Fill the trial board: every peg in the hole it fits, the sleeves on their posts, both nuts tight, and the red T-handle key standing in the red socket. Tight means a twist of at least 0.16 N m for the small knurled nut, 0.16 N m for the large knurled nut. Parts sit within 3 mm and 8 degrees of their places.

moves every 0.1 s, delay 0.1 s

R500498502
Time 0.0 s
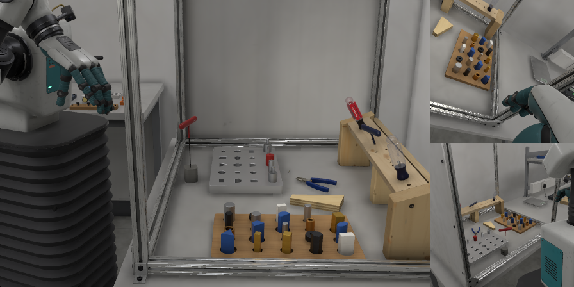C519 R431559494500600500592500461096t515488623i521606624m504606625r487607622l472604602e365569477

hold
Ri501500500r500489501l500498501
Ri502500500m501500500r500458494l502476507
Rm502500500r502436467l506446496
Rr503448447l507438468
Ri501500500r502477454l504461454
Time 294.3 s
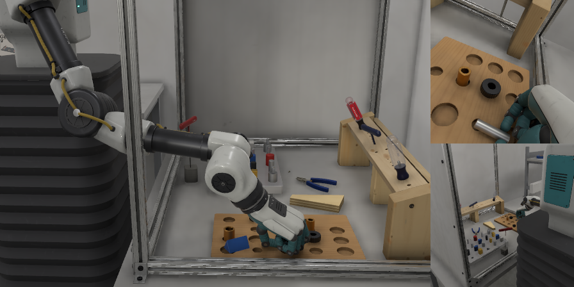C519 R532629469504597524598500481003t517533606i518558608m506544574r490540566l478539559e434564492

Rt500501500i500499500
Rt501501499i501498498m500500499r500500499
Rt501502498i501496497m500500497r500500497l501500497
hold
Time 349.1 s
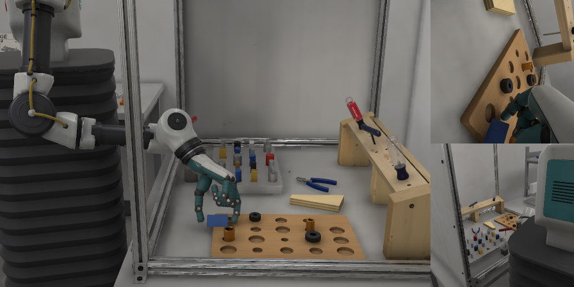C519 R499624495496587450600501495038t515510624i515583626m506543574r490541565l478540558e398571514

R500489501r500499501
R500483500500501499500
R500481500501504499500l501499501
R500484501502507498500
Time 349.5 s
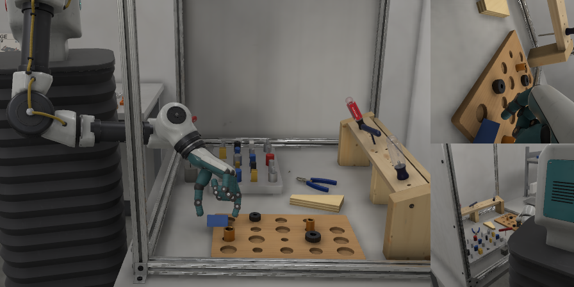C519 R499619495496587451600500492041t515508624i515585626m506544574r490540566l478540559e398569511

R500491501502511497500
R499496500503514496500
R499498500504516496500
R499498500504517495500
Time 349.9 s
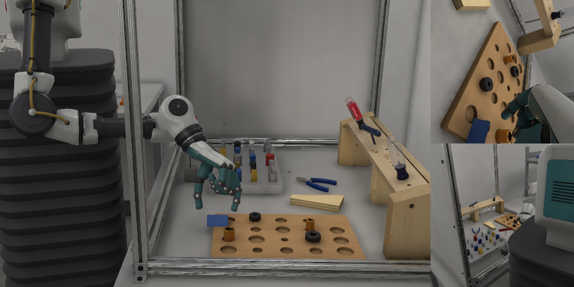C519 R498617495492589456596496474041t515508624i515585626m506544574r490540566l479539560e399570513

R498498500504518495500
R498498500504517495500
R498498500504517496500
R498498500504517496500
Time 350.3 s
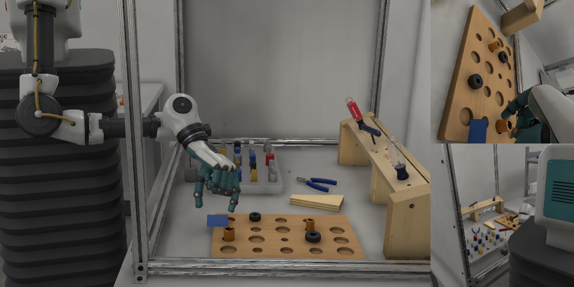C519 R497617495488593464586492450041t515508624i515585626m506544574r490540566l479539560e402572516

R499497500504517495500
R499498500504517495500
R498498500504517496500
R498498500504517496500
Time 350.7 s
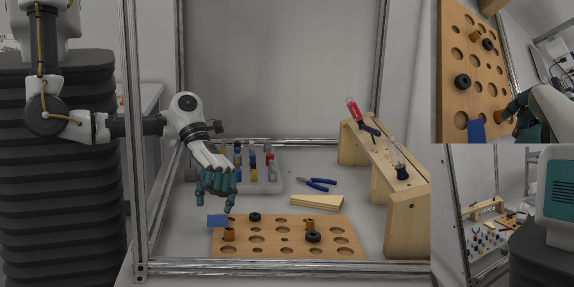C519 R497616495487596473570490430041t515508624i515585626m506544574r490540566l479539560e405573518

R498498500504517495500
R498498500504517495500
R498498500504517495500
R497498500504517496500
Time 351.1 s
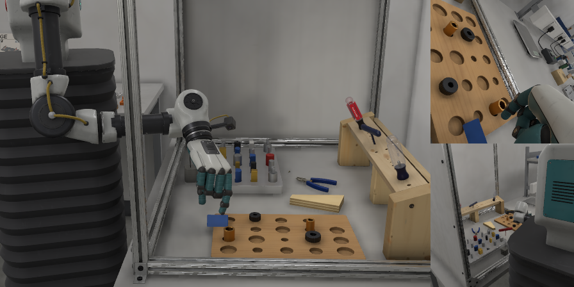C519 R496616495489598482550490414041t515508624i515585626m506544574r490540566l479539560e408573519

R497498500504517496500
R498497500504517495500
R498498500504517495500
R498498500504517495500
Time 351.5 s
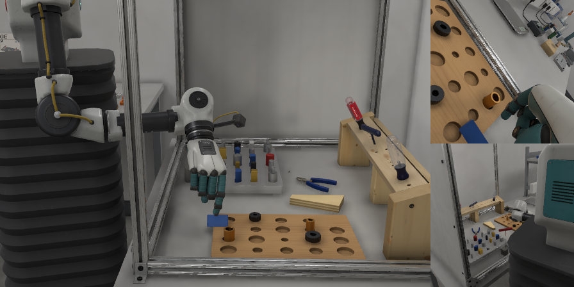C519 R495616495493599491526493404041t515508624i515585626m506544574r490540566l479539560e411573520

R497498500504517496500
R497498500504515496500
R498498500504513496500
R499498500503510497500
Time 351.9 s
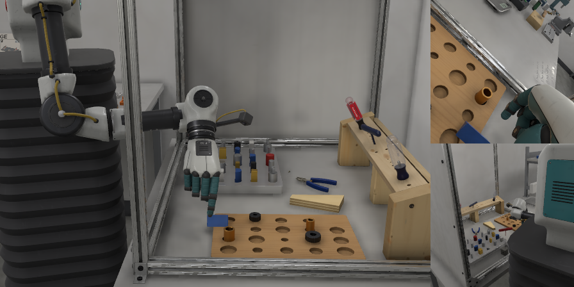C519 R494616495498600498504498400041t515508624i515585626m506544574r490540566l479539560e413572519

R499498500502507498500
R499498501501505499500
hold
hold
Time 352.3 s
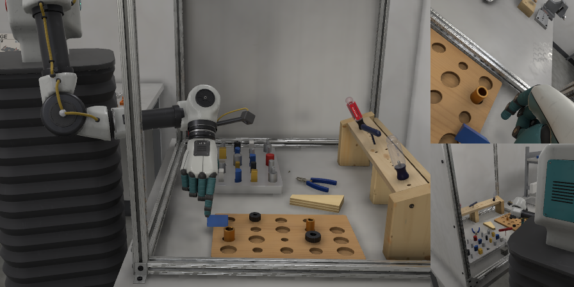C519 R494616495500600500496500400041t515508624i515585626m506544574r490540566l479539560e414572518

hold
Ri500501500
Rt500495501i500506501
Rt500488500i500514500
Rt500483499i500517498
Rt500485498i500514497
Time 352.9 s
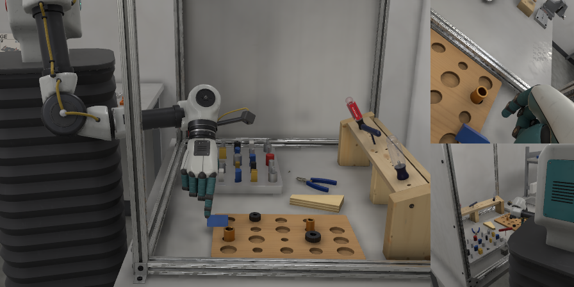C519 R494616495500600500496500400054t515500625i515595626m506544574r490540566l479539560e414572518

hold
hold
hold
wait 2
R500502501t500503501i500494502
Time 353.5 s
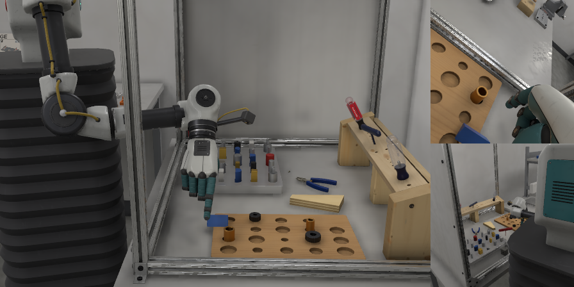C519 R494616495500600500496500400071t515488623i515606623m506544574r490540566l479539560e414572518

R500506500t500511501i500481497
R499508500i500482497
R499507501t500512500i500487493
R499507501t500509496i501488485
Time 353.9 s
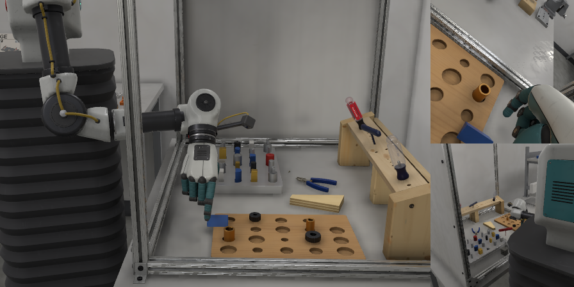C519 R494619495500600500496500400050t515500624i515586621m506544574r490540566l479539560e414572519

R500507501t500511490i501489487
R500507501t501512483i502490491
R500506501t501510485i501498497
Rt501509492i500499499
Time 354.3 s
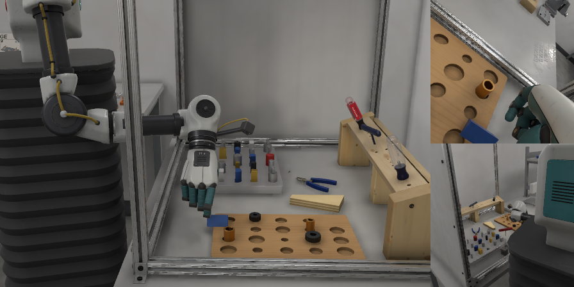C519 R493622495500600500496500400029t516515609i517574608m506544574r490540566l479539560e414573520

R500500501t499500502i500496499m500500499r500500499l500500499
Rt500503500i500498500m500500501r499500500l500501500
Rt500502498m500500499r500500499l500500499
Rt500506496i500498499m500500498r500500498l500500499
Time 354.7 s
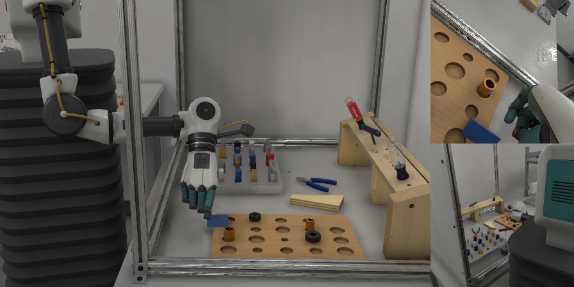C519 R494623495500600500496500400024t516519608i517572607m506544574r490540566l479539559e414573520

Rt501507497i501495498m500500497r500500497l500500497
Rt500499500i500499500m500500501r500500501l500500501
Rt501499500i500503501
Rt500498501i499504502r500500502l500500502
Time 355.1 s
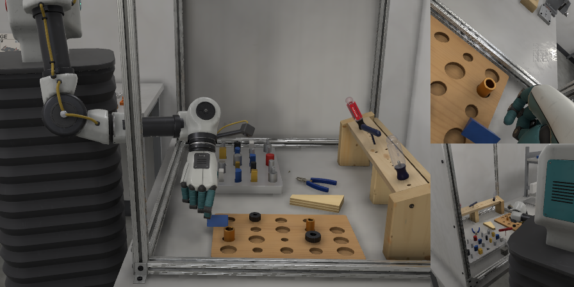C519 R493623495500600500496500400020t516522606i517570607m506544573r490540565l479539559e414573520

hold
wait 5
R500502501500500499500
R500506501500500497500
R499508500500500497500
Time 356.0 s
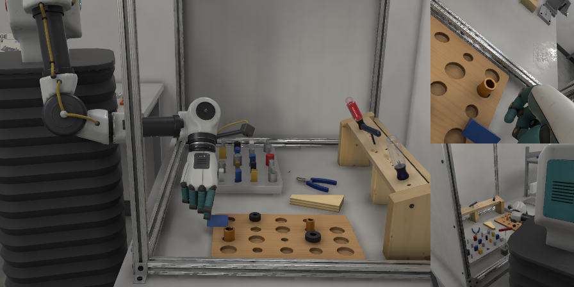C519 R494624495501600500496500400021t517522607i517572608m506544574r490540566l478539560e413573520

R500508500500500497500
R500507500500500498500
R500506501
R500504501500500499500
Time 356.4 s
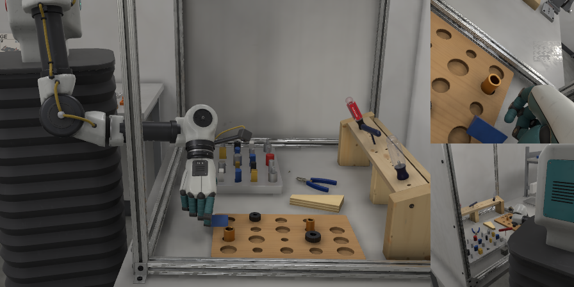C519 R494627494504600500496500400021t517522607i517572608m506544574r490540566l478539560e412573521

R500503500
R499503500
R500503501
hold
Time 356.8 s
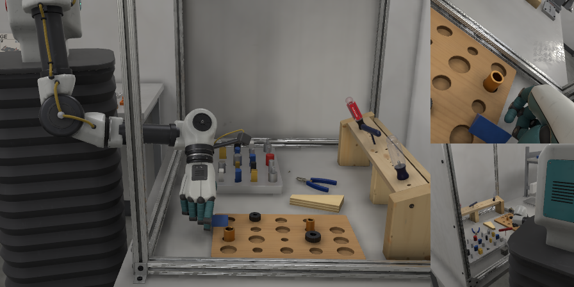C519 R494630494505600500496501400021t517522607i517572608m506544574r490540566l478539560e412573521

R500499501
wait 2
Rt501505500i501495500
hold
Ri501495500
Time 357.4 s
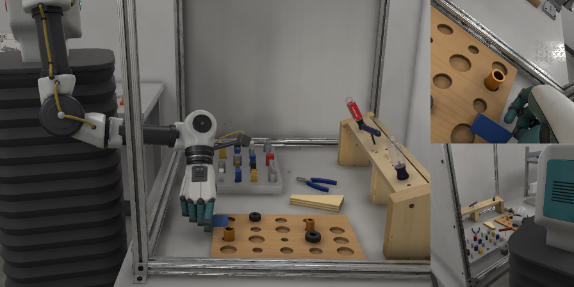C519 R494630494505600500496501400016t517525607i517569608m506544574r490540566l478539560e412573522

Ri500495500
Rt500501500i500495500
Rt499497500i500495500
Rt499496500i500495500
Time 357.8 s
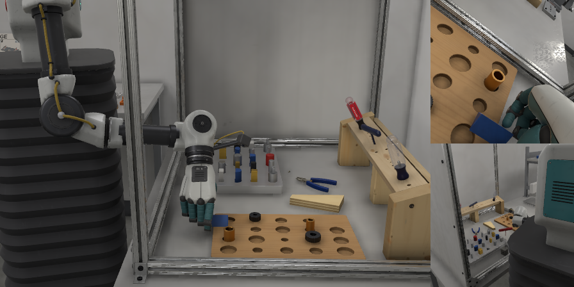C519 R494630494505600500496501400012t517527607i518564608m506544574r490540566l478539560e412573521

Ri501495500
Ri501495500
Ri501495500
Ri500497500
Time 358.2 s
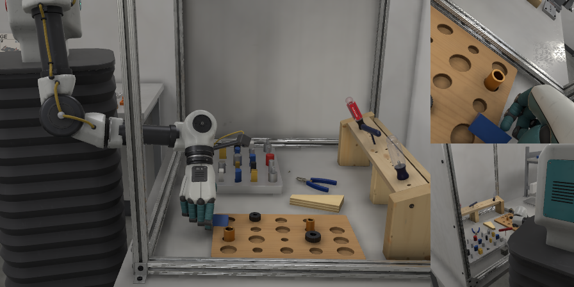C519 R494630494505600500496501400013t517523607i519558608m506544574r490540566l478539560e412573521

Rt500503499i500498498m500500499
Rt500505498i500497497m500500497r500500497l501500497
hold
Rt501504499i501496498m500500497r500500497
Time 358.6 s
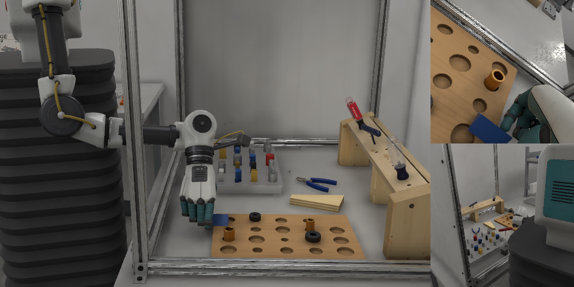C519 R494630494505600500496501400011t517525606i518559608m506544572r490540564l479539557e412573521

Rm500500497r500500497l500500498
Rm500500497l500500498
Rm500500497r500500497l500501498
hold
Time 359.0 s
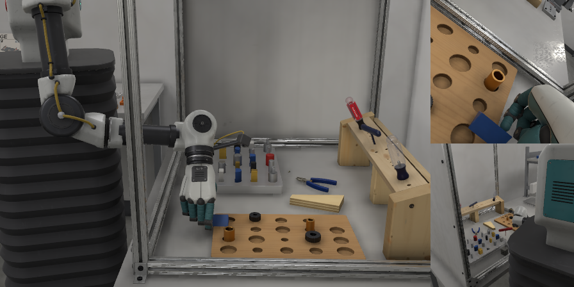C519 R494630494505600500496501400010t517526607i519559608m506544568r490540560l479540555e412573522

R500497501m500500497r500501498l500501498
R500494501
R500491501
R500490501m500501499r500501499l500501499
R500490500
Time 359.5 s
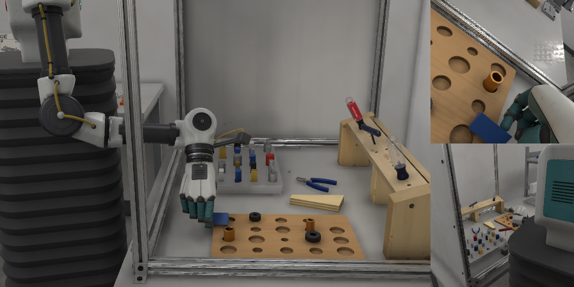C519 R494628495505600500496501400010t517526607i519559608m506544565r490541559l478541553e411573521

R500490500
R501490501t499502498r500501499
R500491501
R500492501
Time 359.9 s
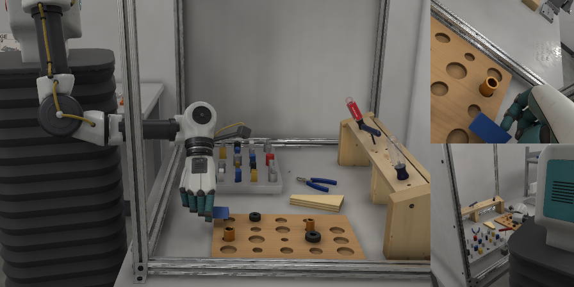C519 R494624494505600500496500400011t517526607i519559608m506545565r490542558l478541552e411573519

hold
hold
hold
R500492501
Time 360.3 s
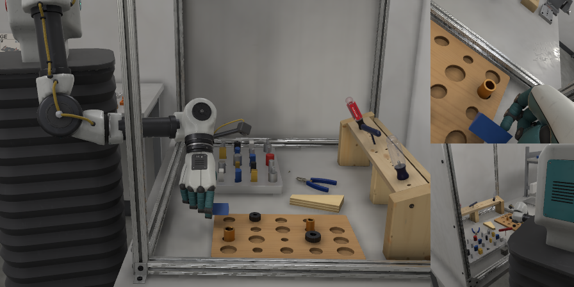C519 R494623494505600500496501400011t517526606i519559608m506545565r490542557l478541552e411573519

R500484501499500500500
R501478500498499502500
R501476499498497505500
R503482498496495508500
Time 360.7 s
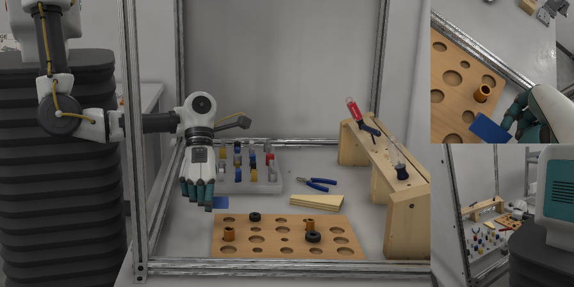C519 R494617494503600499497499400011t517526606i519559608m506545565r490542557l478541552e413572517

R503491497495493510500
R504496496494493511500
R504496496494492511500
R505495496494492511500
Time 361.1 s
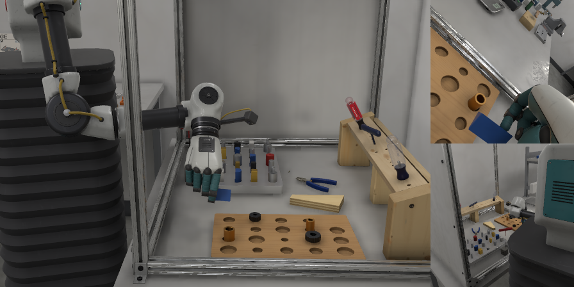C519 R495613492489599491507492401011t517526606i519559608m506545565r490542557l478541552e418572520

R504495495494492512500
R504496495493492512500
R504496496493492511500
R504496496494492511500
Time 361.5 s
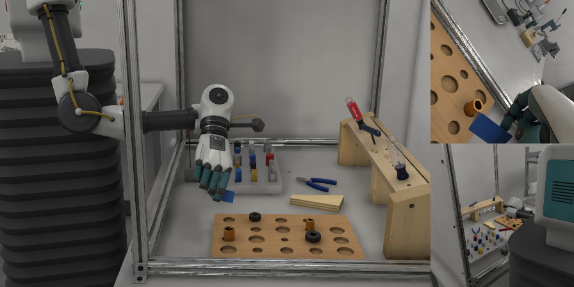C519 R496612489474594481521486403011t517526606i519559608m506545565r490542557l478541552e423572523

R504496496494493511500
R503497496493493512500
R504497496493492512500
R504496496494492511500
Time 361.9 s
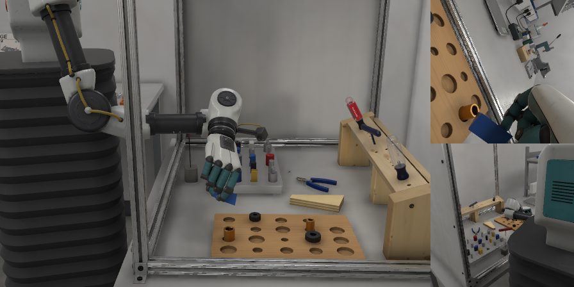C519 R497611487461586469534482408011t517526606i519559608m506545565r490542557l478541552e428571526

R504496496494492511500
R502496496494492511500
R503496496494492511500
R503497495494492511500
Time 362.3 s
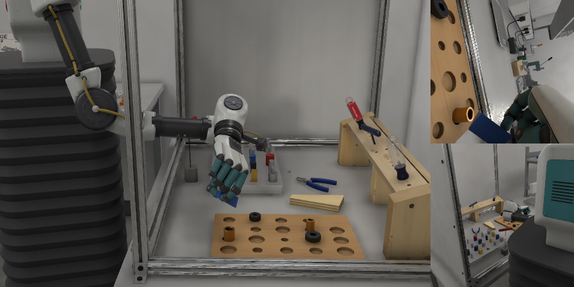C519 R499609484451576457548482414011t517526606i519559608m506545565r490542557l478541552e431571528

R502497495494492512500
R502497496494492511500
R502496496494492511500
R502497496494492511500
